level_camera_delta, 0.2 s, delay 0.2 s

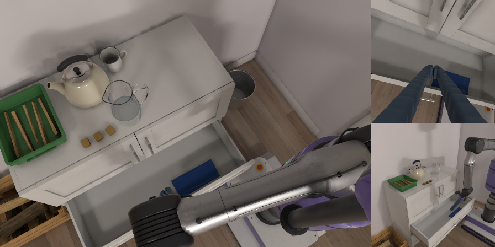R -84 1476 213, -10 89 45, 78 -21 59, 0. Camera 2021, 1 93 37, 100 -1 0

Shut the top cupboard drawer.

R521493453505504514500
